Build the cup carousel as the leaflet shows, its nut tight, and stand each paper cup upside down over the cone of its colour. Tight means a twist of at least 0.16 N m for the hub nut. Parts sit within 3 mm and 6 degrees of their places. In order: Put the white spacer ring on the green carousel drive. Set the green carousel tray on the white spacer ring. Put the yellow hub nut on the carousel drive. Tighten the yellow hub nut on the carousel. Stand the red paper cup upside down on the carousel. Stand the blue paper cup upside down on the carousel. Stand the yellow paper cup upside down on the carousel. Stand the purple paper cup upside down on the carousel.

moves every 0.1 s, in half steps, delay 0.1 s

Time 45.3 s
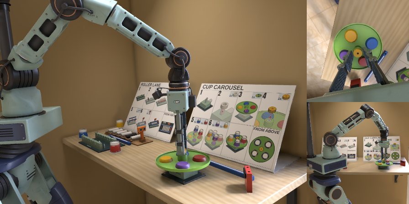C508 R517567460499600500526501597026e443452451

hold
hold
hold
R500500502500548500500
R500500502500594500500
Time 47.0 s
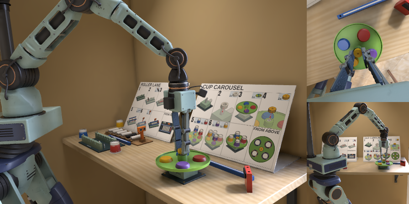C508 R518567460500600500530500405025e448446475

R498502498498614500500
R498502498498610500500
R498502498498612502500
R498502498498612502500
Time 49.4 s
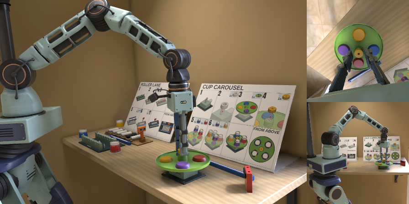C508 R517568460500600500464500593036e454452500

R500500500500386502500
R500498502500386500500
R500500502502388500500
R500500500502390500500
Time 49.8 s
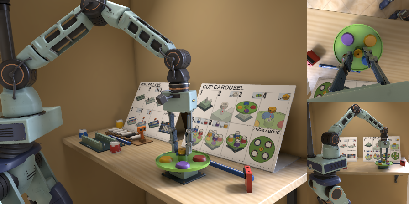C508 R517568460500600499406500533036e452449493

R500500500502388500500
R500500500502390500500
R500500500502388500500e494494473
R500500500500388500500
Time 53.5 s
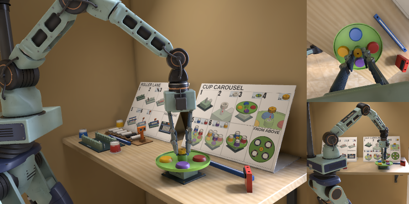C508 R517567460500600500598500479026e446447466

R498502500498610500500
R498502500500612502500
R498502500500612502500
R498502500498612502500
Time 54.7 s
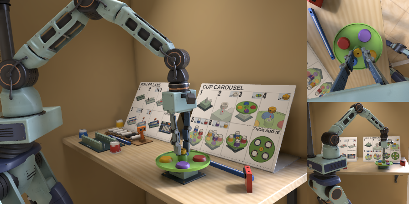C508 R518567460501600501407501463026e451447488

R498502498498610502500
R497502496498612502500
R497502496498610502500
R497502496496614503500
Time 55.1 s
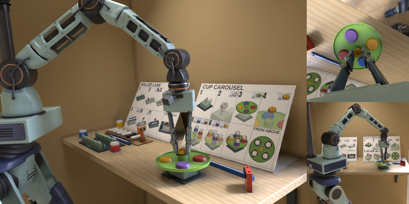C508 R518568460501600501411500545026e453450496

R497502496496612503500
R497502496498610502500
R497502496498608500500
R499502496498580500500
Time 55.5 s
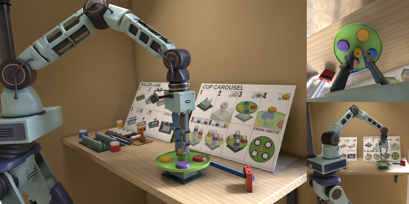C508 R518568460500600500475500597026e454454503

R499502496498550502500
R499502496498524502500
hold
R497502494498500500500
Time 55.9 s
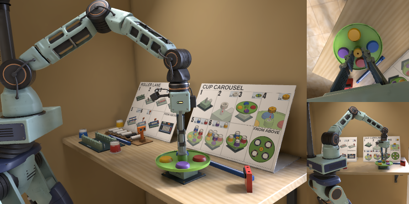C508 R518568460500600500508500600026e455455505

hold
hold
R500500500500500500500
hold
hold
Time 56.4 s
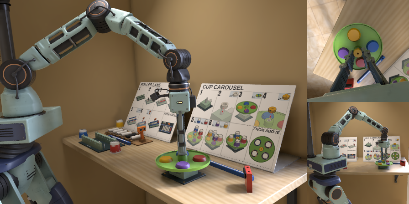C508 R518568460500600501509499600026e455455505

hold
R500500498500498500511
hold
R500500500500500500500
hold
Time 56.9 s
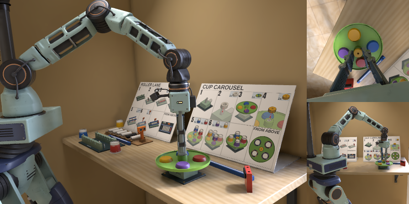C508 R517568460500600501508499600037e455455505

R500500500500496500500
R500502498498462500500
R499502496498420500500
R497500496500398500500
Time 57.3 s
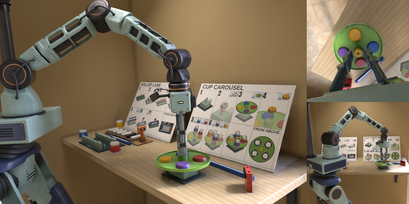C508 R518568460500600500488500599037e455454503

R500500498502390500500
R500500500502390502500
R500500502500390500500
R500500502500392500500
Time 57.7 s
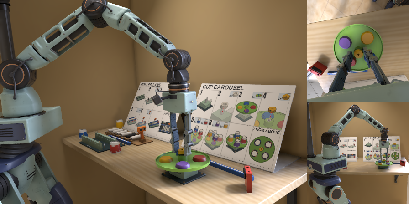C508 R517568460500600500419500558037e453450495

R500498500502392500500
R502500500502392500500
R498500500502394502500
R500500502502390500500
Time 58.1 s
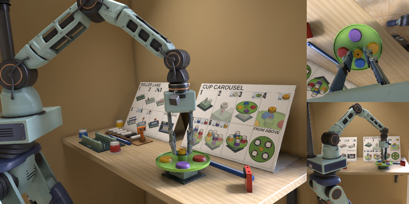C508 R517568460500600500402500480037e451448488

R500500500502390500500
R500500500500392500500
R500500502500392500500
R500500502502392500500
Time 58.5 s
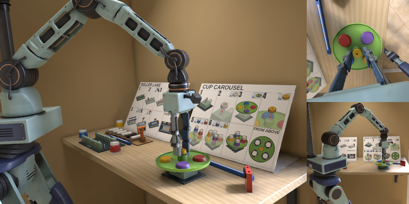C508 R517568460500600499449499414037e450446480

R500500500502392500500
R500498500500392500500
R500500500500392500500
R500500500502392500500
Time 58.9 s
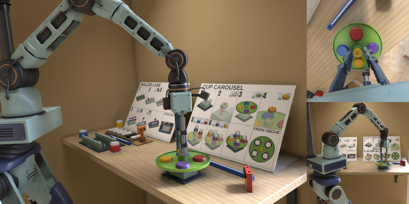C508 R517568460500600499528499404037e448446473

R500500500502390502500
R500500500500392500500
R500500502500394500500
R500500500502416500500
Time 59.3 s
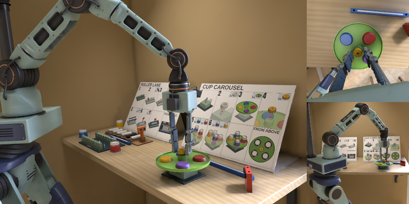C508 R517568460500600499590500456037e446447465

R500500500502446500463
R500500500500470500500
hold
hold
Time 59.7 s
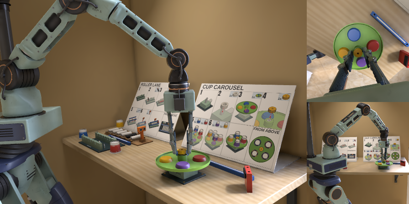C508 R517568460500600499600500491026e446448463

hold
hold
R498500500500542500500
R498500500500584500500
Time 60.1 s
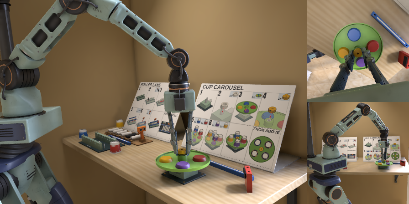C508 R517568460500600500599500487026e446447464

R498500500500600500500
R500502500498602500500
R500502500498602502500
R500502500498600502500
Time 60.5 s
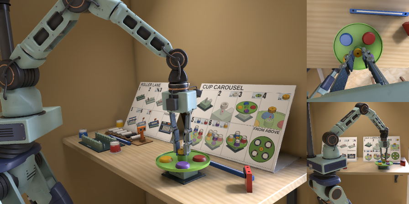C508 R517568460500600500564500423026e448446471

R498502498498600500500
R498502498498594500500
R500500498498570500500
R500500498498550500500
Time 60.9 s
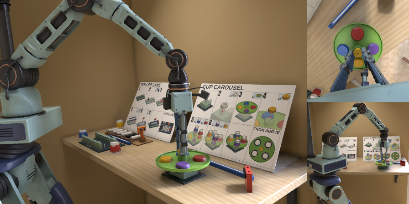C508 R517568460500600500498500400026e449446477

R500500498498536500500
R500500498498532500500
R500500498498532500500
R500500498498532500500
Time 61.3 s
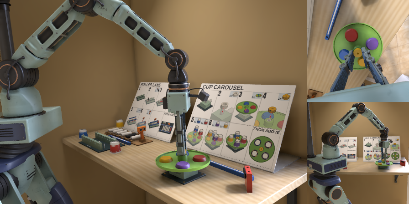C508 R517568460500600500469500405026e449446479

R500500498498532500500
R500500498498532500500
R500500498498534502500
R500500498498534502500
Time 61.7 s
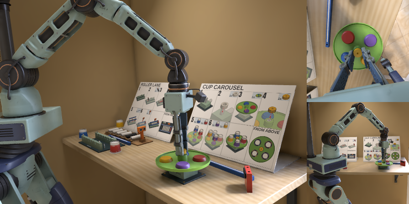C508 R517568460500600500447500415026e450446481

R500500498498534500500
R500500500500500500500
hold
hold
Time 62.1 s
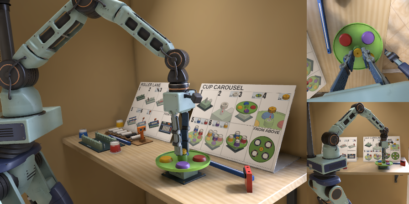C508 R517568460500600500439500421026e450447482

hold
hold
R500500500500502500500
R500500500500516500500
R500500500500528500500
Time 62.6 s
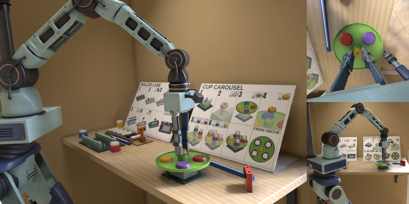C508 R518568460500600500435500424026e450447482

R500500500500522500500
hold
hold
R500500500500516500500
